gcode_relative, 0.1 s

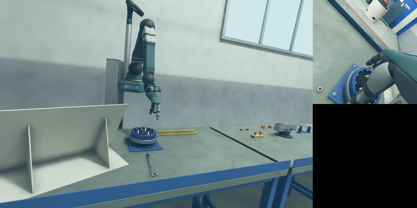R 263 -383 157, 0 0 -100, 44 -90 0, 70, tips 15 -12 123, 15 104 124, 6 43 75. Base. Camera 312 -1344 404, -4 98 -18, 99 6 10

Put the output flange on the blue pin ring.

G91 G1 X0.0 Y0.0 Z0.0 A0.0 B0.0 C0.0 S70.7
M100 (base) -29.0 0.2 -1.1
